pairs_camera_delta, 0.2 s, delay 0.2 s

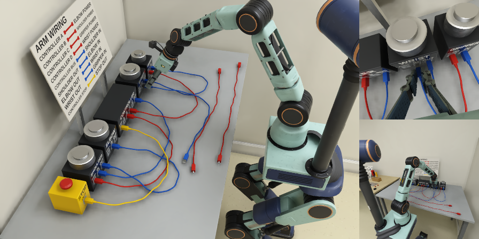R -129 -160 1628, -48 55 68, 23 -66 71, 13. Base. Camera 1055, 0 -73 -68

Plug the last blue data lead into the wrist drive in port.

position x=-10 y=-1 z=+2 rotation rx=+0.1 ry=+0.0 rz=+0.1 grip=-13
